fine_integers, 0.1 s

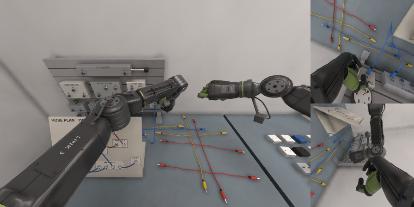R 525 -243 1162, 71 12 -69, 0 98 17, 13, tips 17 27 106, 17 67 108, 7 43 74, -10 41 66, -21 39 59. L 614 -25 1046, 54 68 -49, 7 55 83, 13, tips 17 -27 106, 17 -67 108, 7 -43 74, -10 -40 66, -22 -39 59. Base. Head 0 37. Camera 111 -4 1444, 80 0 -61, 0 -100 0
52498,-24347,116245,904,23463,2036,1301,1719,2713,10636,1725,6694,10757,666,4334,7400,-963,4066,6647,-2086,3938,5914,61424,-2474,104596,4550,23286,12256,1315,1731,-2705,10617,1719,-6699,10790,655,-4342,7411,-981,-4022,6551,-2162,-3892,5901,0,0,0,3,6488

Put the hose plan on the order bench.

52502,-24244,116271,896,23463,2029,1308,1663,2684,10709,1757,6749,10780,667,4365,7339,-965,4062,6594,-2116,3947,5897,60281,-2617,107480,4528,23296,12249,1333,1735,-2695,10618,1682,-6675,10777,655,-4347,7427,-981,-4005,6633,-2157,-3952,5918,8,-9,-1,-4,6489
